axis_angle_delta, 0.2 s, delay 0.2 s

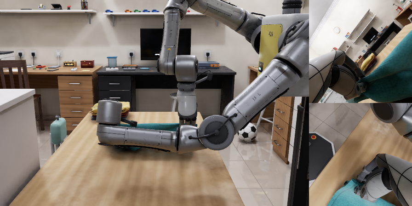R 417 50 866, -3 -57 -82, 4 82 -57, 0, tips 17 43 133, 25 59 135, 7 60 135, -11 54 131. L 716 34 866, 24 -56 -80, 4 83 -56, 1, tips 18 -44 133, 25 -61 135, 6 -62 135, -11 -56 132. Base. Camera 528 1154 1222, 2 -97 -24, -100 -2 0

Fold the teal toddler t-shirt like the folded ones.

right position: -0.1 2.2 -1.7; rotation: -1.00 -0.02 -0.02 2.9; thumb: 0.1 1.3 -0.5; index: -0.1 -0.6 -0.3; middle: -0.1 -0.4 -0.2; ring: 0.0 0.0 0.0
left position: 0.2 2.0 -1.7; rotation: -0.98 0.06 0.18 2.7; gripper: 0.0; thumb: 0.0 -1.0 -0.3; index: -0.2 0.7 -0.2; middle: 0.0 0.4 -0.2; ring: 0.0 0.0 0.0
base: 0.0 0.0 0.0
